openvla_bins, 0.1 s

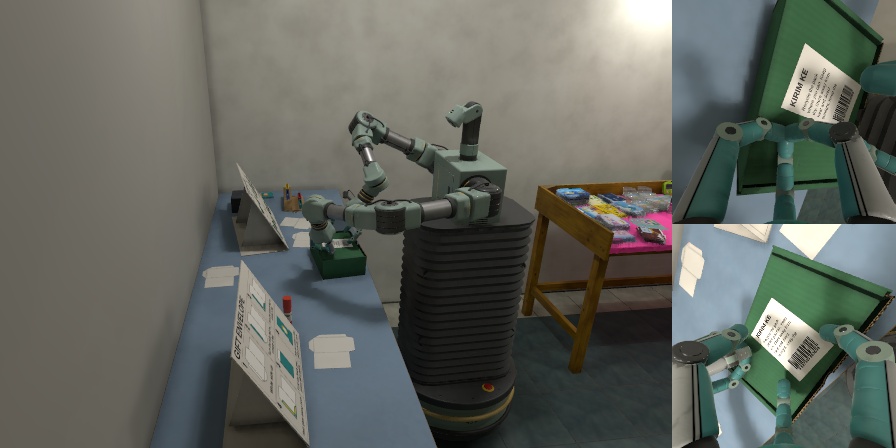R 25 30 1889, -52 80 30, 84 43 33, 90, tips 0 -53 147, 46 26 147, -46 26 147. L -33 97 1839, 16 63 76, 42 -74 53, 0, tips 0 7 133, 5 -2 133, -5 -1 133. Base. Camera 896, 0 -92 -40

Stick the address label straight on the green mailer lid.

127 130 129 128 129 124 180 128 128 128 128 128 128 128 128 128 128 128 128 128 128 128 19 128 128 128 128 128 128 128 128 128 128 128 128
